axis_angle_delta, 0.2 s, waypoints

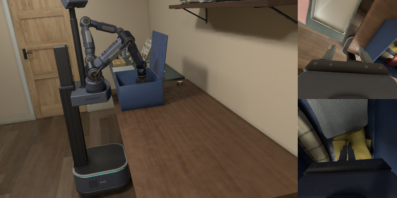R 440 -80 45, 0 0 -100, 99 -17 0, 4. L 348 331 287, 0 0 -100, 34 -94 0, 75. Base. Camera 76 -2141 711, 18 93 -33, 97 -22 -8

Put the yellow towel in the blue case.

right position: -0.1 0.3 -0.1; gripper: 0.5
left position: 0.0 0.0 0.0; rotation: 0.43 -0.81 0.40 0.1
base: 0.0 0.0 0.0
